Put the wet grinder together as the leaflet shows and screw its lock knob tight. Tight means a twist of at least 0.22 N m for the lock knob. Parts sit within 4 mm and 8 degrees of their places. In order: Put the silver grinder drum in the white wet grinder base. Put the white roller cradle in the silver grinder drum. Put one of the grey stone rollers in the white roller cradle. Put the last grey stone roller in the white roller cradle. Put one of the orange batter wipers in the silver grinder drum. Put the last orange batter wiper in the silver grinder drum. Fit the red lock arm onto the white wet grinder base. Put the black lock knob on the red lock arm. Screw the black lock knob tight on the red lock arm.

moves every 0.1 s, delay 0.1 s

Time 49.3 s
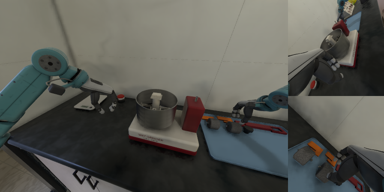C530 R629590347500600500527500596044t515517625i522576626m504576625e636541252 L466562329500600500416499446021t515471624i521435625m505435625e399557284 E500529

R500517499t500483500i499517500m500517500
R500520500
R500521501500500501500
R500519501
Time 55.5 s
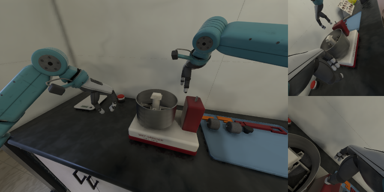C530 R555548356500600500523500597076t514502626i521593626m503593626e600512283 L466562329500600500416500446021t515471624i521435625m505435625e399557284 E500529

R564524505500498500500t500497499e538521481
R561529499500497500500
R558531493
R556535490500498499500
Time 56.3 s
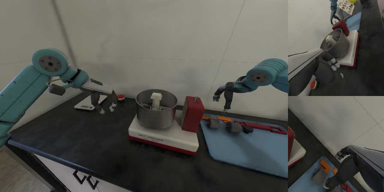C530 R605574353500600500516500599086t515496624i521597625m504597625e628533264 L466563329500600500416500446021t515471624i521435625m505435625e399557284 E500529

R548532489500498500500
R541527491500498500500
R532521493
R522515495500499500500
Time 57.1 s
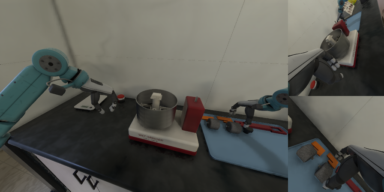C530 R629590348500600500512500599086t515496624i521597625m504597625e636542252 L466563329500600500416499446021t515471624i521435625m505435625e399557284 E500529

hold
hold
R499510500500506500500
R498520499500511500500
R498524499500509500500
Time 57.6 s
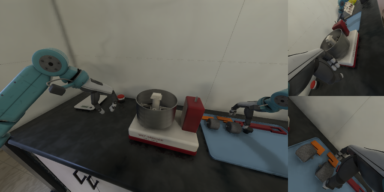C530 R629593348500600500518500598086t515496624i521597625m504597625e636542252 L466563329500600500416499446021t515471624i521435625m505435625e399557284 E500529

R499522500500504500500
R500519500
R500515500
R501510500
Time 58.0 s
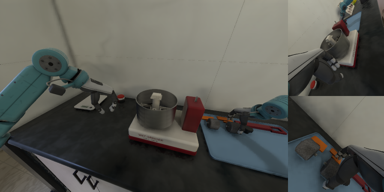C530 R629602348500600500524500597086t515496624i521597625m504597625e635544253 L466563329500600500416499446021t515471624i521435625m505435625e399557284 E500529

R501506500
hold
hold
hold
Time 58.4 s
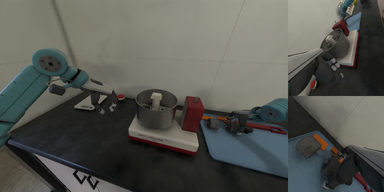C530 R629604348500600500524500597086t515496624i521597625m504597625e635545253 L466563329500600500416499446021t515471624i521435625m505435625e399557284 E500529

Rt500505500i500495500m500495500
hold
Rt500505500i500495500m500495500
Rt500505500i500495500m500495500
Rt500505500i500495500m500495500
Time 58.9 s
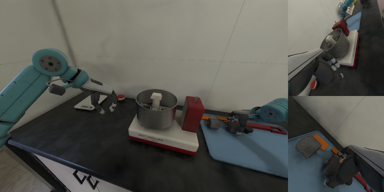C530 R629604348500600500524500597075t515502624i521591625m504592625e635545253 L466563329500600500416499446021t515471624i521435625m505435625e399557284 E500529

Rt500505500i500495500m500495500
Rt500505500i500495500m500495500
Rt500505500i500495500m500495500
Rt500504500i500495500m500495500
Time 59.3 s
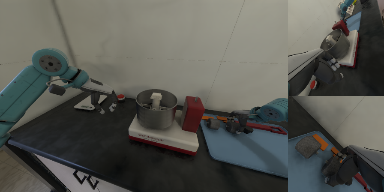C530 R629604348500600500524500597063t515507624i521585625m504586625e635545253 L466563329500600500416499446021t515471624i521435625m505435625e399557284 E500529

Rt500499500i500495500m500495500
Ri500495500m500495500
Ri500499500m500495500
Ri500501500m500495500
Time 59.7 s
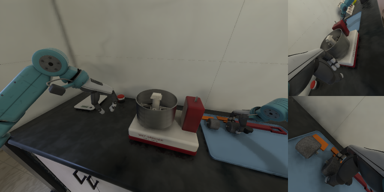C530 R629604348500600500524500597058t515507624i521580625m504580626e635545253 L466563329500600500416499446021t515471624i521435625m505435625e399557284 E500529

Rt500508500i500496499m500498499
Rt501522498i499487498m500495498
Rt502534494i499479496m500490497
Rt502535493i499478496m500488497
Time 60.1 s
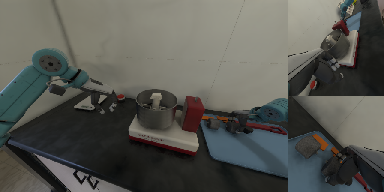C530 R629604348500600500524500597055t515509624i521579625m504579625e635545253 L466563329500600500416499446021t515471624i521435625m505435625e399557284 E500529

R499495500t503536492i500476495m500486497
R499486499
R493471499e501490498
R484458500
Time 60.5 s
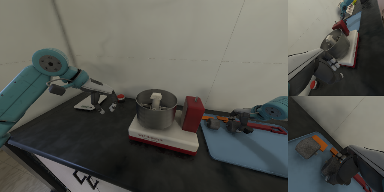C530 R629601347500600500524500597053t515510624i522578625m504578625e635545252 L466562329499600500416499446021t515471624i521435625m505435625e399557284 E500529

R476447501
R471442500500501500500
R468440500
R467441501e490477514
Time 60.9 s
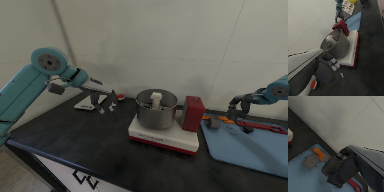C530 R618578347500600500525500597053t515510624i522578625m504578625e635538253 L466562329500600500416499446021t515471624i521435625m505435625e399557284 E500529

R465442502e487473516
R464442500e485472517
R461445499e482473518
R456450500500501500500e478471519
